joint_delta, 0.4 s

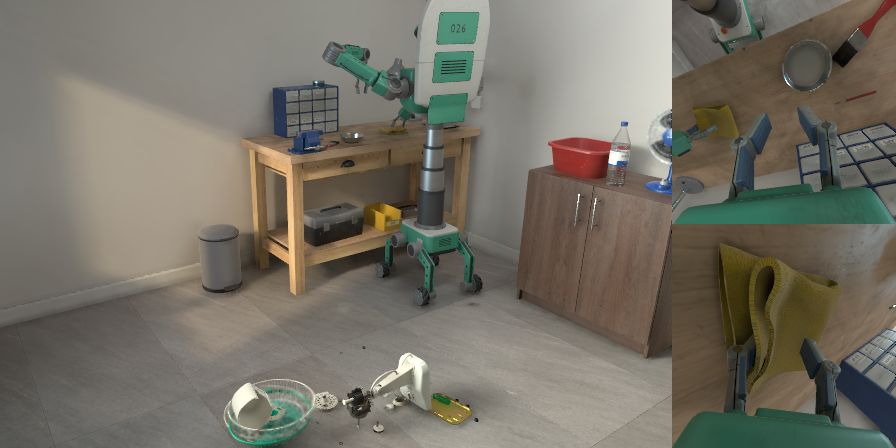R joints 90 32 67 103 -87 -33 75, 495 -48 913, 10 56 -82, 11 81 57, 45. L joints 143 52 57 124 -59 -84 61, 371 281 1177, 0 0 -100, 0 100 0, 36. Torso joints 380. Base. Camera -2743 2031 1594, 84 -43 -33, -45 -89 0

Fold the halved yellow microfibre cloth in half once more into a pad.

R513529497520514492480501 L500499500500501500501500 B500500500
